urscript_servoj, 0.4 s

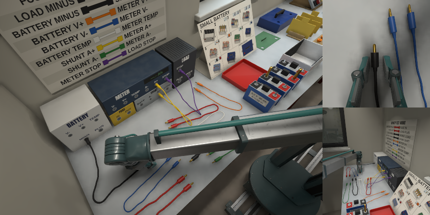R joints 34 85 216 216 -11 -104 148, 705 -486 19, -37 3 -93, 5 100 1, 25. Torso joints 680. Base. Camera 789 -235 700, -33 -51 -80, -79 61 -6
servoj([0.5877, 1.4808, 0.216, 0.216, -0.1868, -1.8172, 2.5899])
rq_move(188)
set_torso([0.680])
set_base([0.000, 0.000, 0.0000])

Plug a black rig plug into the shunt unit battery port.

servoj([0.5884, 1.4814, 0.215, 0.215, -0.1840, -1.8100, 2.5902])
rq_move(255)
set_base([0.000, 0.000, -0.0004])
